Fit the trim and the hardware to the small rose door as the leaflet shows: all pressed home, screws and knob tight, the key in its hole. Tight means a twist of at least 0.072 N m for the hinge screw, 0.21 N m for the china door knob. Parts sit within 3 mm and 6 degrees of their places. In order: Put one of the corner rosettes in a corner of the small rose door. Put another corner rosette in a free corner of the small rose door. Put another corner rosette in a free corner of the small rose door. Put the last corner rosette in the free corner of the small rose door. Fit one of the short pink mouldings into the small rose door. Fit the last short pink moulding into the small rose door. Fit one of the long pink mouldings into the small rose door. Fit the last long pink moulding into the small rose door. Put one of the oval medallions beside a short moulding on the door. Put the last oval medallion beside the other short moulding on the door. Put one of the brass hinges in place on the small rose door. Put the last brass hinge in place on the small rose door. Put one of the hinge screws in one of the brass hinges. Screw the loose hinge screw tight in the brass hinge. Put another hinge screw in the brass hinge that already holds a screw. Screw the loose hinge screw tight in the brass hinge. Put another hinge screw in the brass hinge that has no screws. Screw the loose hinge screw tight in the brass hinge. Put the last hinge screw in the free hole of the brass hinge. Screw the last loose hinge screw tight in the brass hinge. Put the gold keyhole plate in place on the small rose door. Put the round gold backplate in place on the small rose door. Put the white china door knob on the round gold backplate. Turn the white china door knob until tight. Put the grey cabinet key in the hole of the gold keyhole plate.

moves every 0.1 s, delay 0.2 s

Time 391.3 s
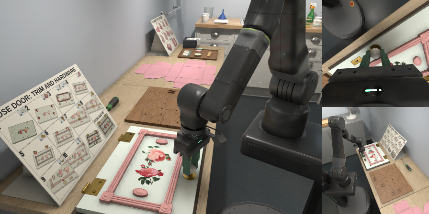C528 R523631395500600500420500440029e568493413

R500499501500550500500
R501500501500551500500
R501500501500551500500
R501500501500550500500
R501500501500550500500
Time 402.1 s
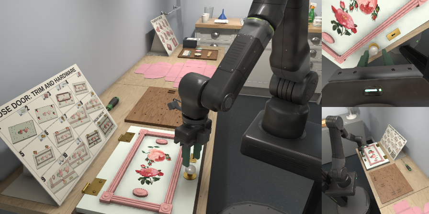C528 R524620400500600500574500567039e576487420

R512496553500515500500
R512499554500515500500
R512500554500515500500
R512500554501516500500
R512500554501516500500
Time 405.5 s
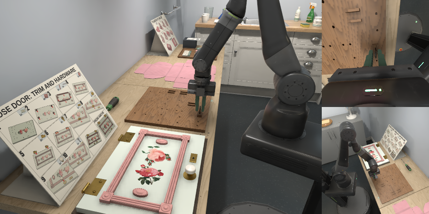C528 R543631491500600500597500476013e568487466

hold
hold
hold
hold
hold
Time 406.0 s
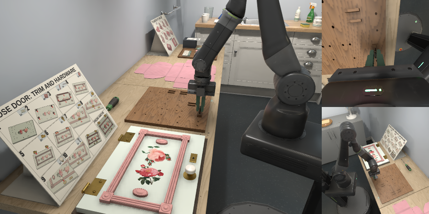C528 R543631491500600500597500476004e568487466

hold
R500495500
R500490500
R501486500
R501483500
R500481500
R500481497
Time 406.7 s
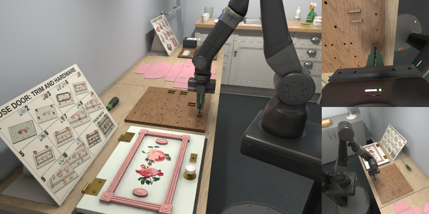C528 R543626491500600500597500476003e574484464

R497483479
R493487461
R490492450
R489496447
R489499446
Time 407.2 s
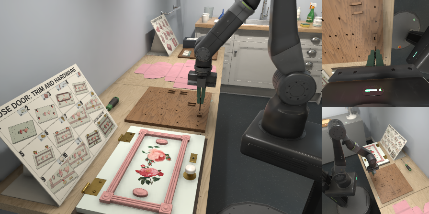C528 R540618480500600501597500476003e583480455

R490500446
R490500446
R489500446
R489500446
R489501447
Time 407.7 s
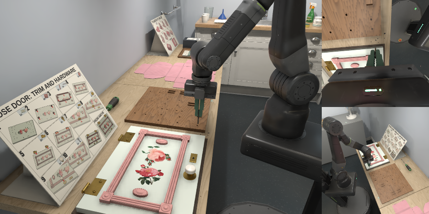C528 R535617450500600501597500476003e583480443

R489503447499499500500
R490506449
R492512458
R494516470
R496513484
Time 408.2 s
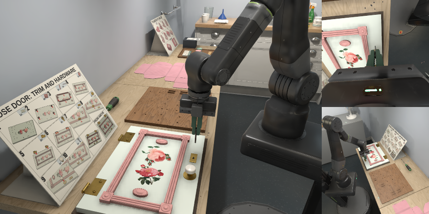C528 R529619421500600501597500477003e578484430

R499508495
hold
R501501501
hold
hold
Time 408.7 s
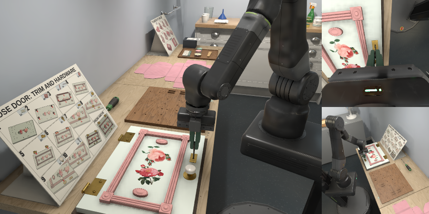C528 R528624415500600500597500477003e574486426

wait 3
R500501500
R500503501
R500504501
R501504501
R501505501
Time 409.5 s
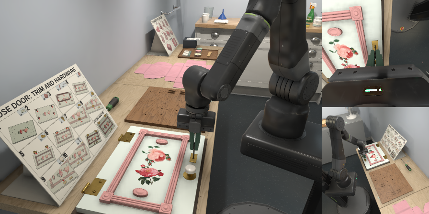C528 R527626415500600500597500477003e573487425

R500506501
R500507500
R501507500
R501505501
R501503501
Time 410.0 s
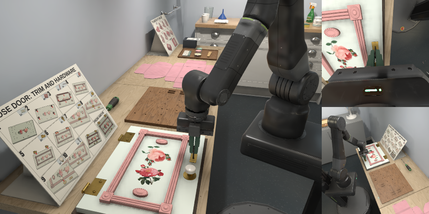C528 R527629415500600500597500476003e570489423

R501502501
hold
hold
R500500500500500500514
R500500500500500500508
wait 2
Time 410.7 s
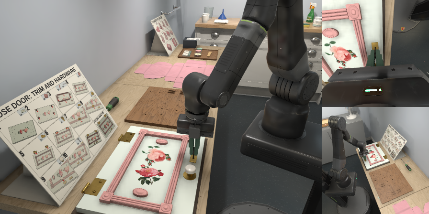C528 R527630415500600500597500477003e569489422

R501499501
R501498501500500500540
R501492501500500500540
R501483501500500500540
R501470501500500500540
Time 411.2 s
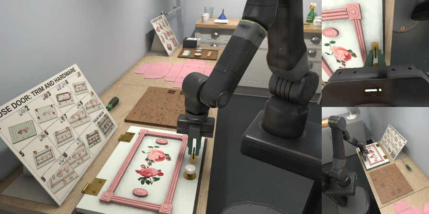C528 R527630415500600500597500477011e571489423

R501459501500500500540
R505454502500500500540
R510455503500500500540
R520461506500500500538
R528468508
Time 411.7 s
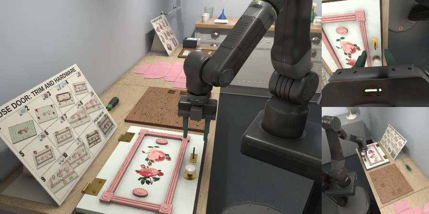C528 R529610415500600500597500477051e588480434

R531477509
R527486508
R518494506
R509498503
R503499501
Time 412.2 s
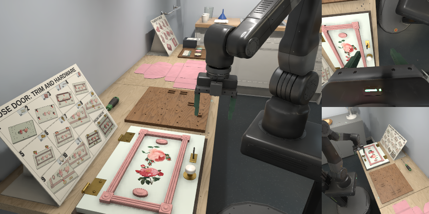C528 R543596419500600500597500477089e607476446

hold
R501500501
hold
hold
hold
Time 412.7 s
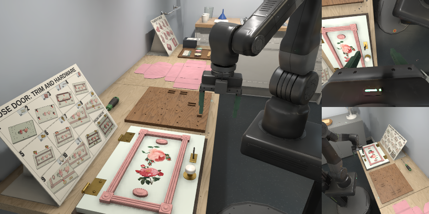C528 R544596419500600500597500477089e608475446

hold
hold
hold
hold
